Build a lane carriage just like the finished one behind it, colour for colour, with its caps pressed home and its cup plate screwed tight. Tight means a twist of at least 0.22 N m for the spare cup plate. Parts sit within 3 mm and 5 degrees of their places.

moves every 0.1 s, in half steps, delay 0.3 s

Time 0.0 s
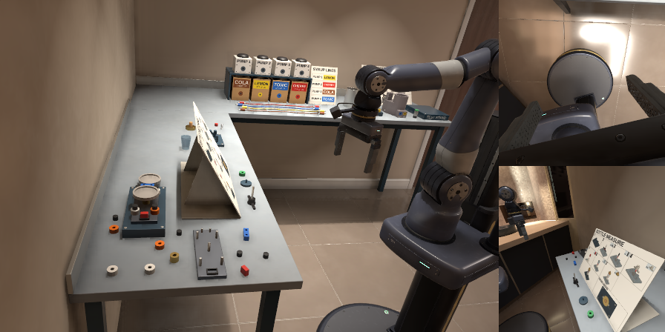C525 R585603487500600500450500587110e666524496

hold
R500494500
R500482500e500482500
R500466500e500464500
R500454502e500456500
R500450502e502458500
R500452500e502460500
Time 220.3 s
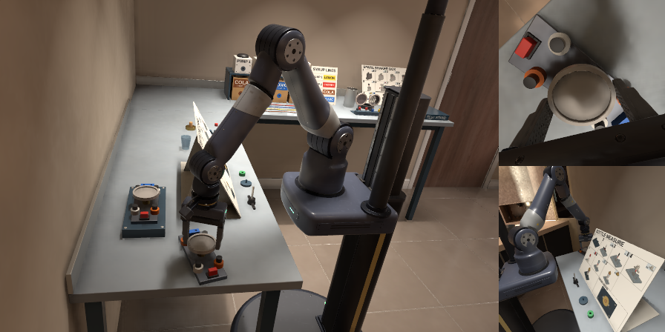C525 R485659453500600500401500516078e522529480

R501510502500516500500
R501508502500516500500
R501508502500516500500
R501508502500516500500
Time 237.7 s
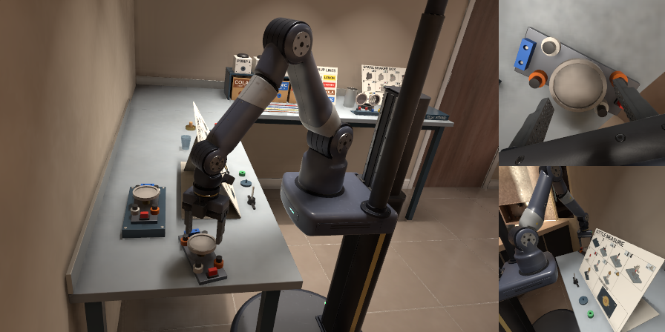C525 R486652452500600500594500466074e527525482

R515500490500466500492
R517500489500466500500
R518500491500466500493
R518498491500466500500
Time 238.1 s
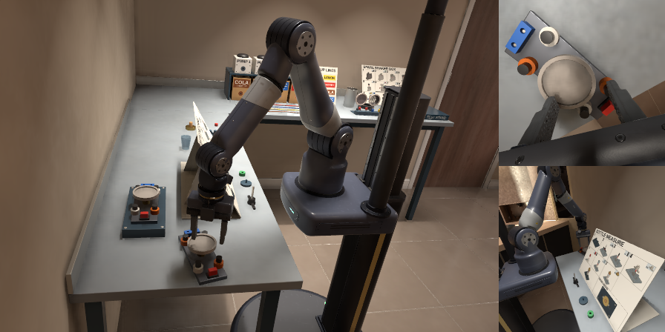C525 R490652449500600500600500491059e528524481

R515498490500466500492
R515498490500466500500
R516500492500468500493
R516500492498468501500
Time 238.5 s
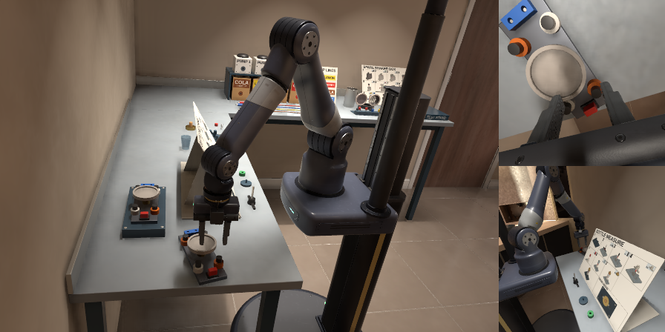C525 R493652447500600500599500513049e530524479

R515502490497466499496
R514506491499474498500
R509512495500482500500
R504514500
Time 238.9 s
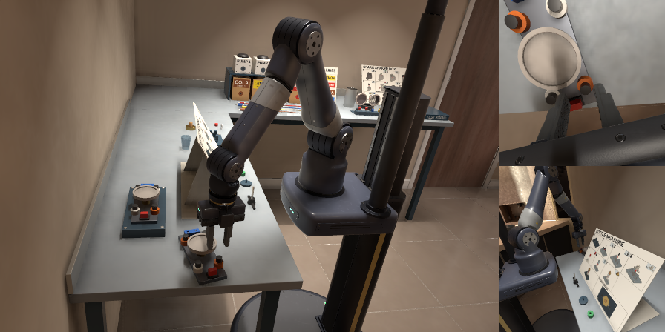C525 R497652444500600500591501541030e532524478

R503510501500498500500
hold
hold
hold
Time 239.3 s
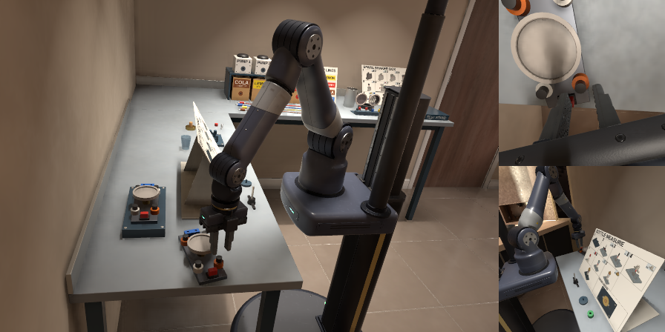C525 R498655443500600500586500552030e532525476

R499500503
R499504503
R499508503
R499510503
R500512504
R500514504500500500496
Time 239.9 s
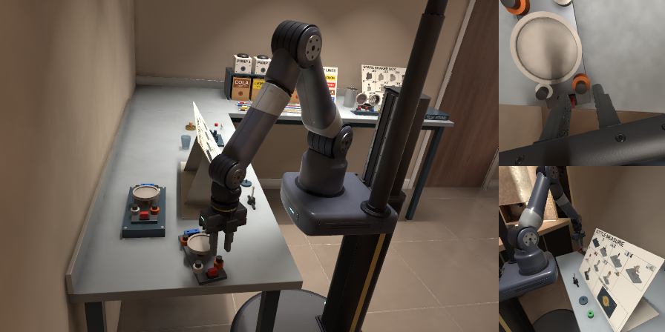C525 R498655443500600500586500552030e531526475

R499514503
R498514501500500500495
R501514502
R501512504
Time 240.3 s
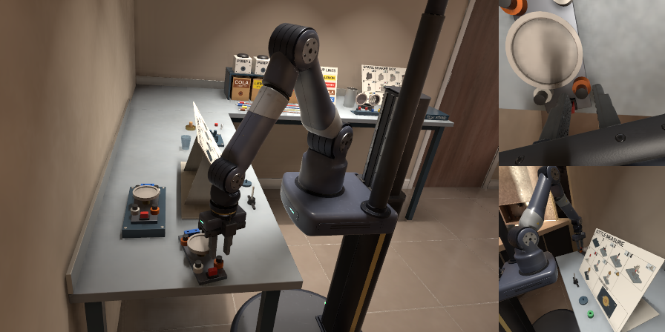C525 R498658443500600500586500552029e529527474

R501508504
R501504502
hold
hold
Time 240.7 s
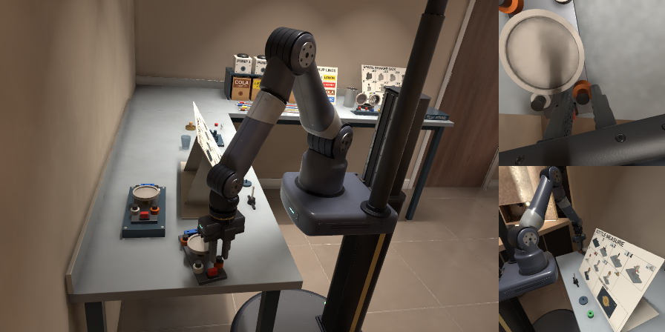C525 R497661443500600500586500552024e528529473

hold
R501500504500500500496
R503500503
hold
hold
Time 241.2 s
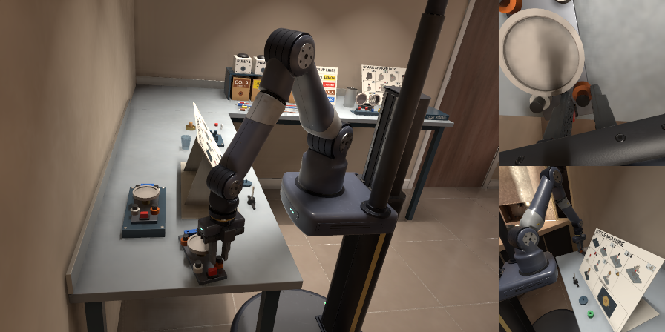C525 R497662443500600500586500552024e528530472

R501498502498500501479
hold
hold
hold
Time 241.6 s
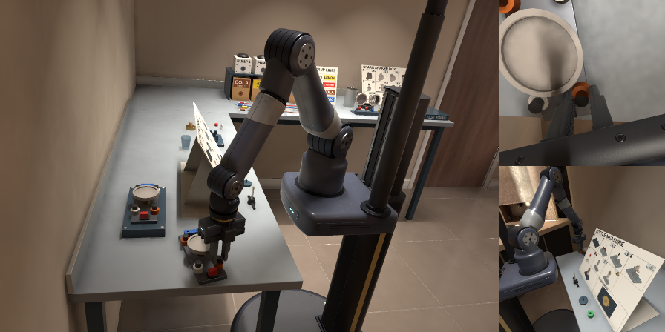C525 R498662443500600500586500552020e528530472

hold
R501500502
R501502502
R501502502
R501504502
R501506502
R501508502
R501510502
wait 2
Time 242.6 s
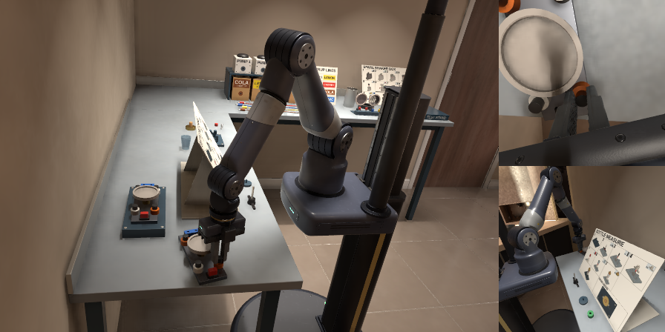C525 R498662443500600499586500552015e527530472

hold
R501504504
R501502504
R501500504
hold
R501498504
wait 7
R501496502
R501494502
hold
hold
hold
hold
